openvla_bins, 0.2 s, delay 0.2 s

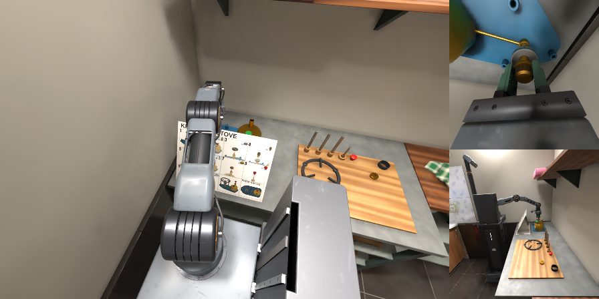R -49 -155 1005, 0 61 79, -98 14 -11, 30. Base. Head -75 52. Camera 835, 0 -61 -79

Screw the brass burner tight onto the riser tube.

128 128 128 128 128 128 120 128 128 128 128 128
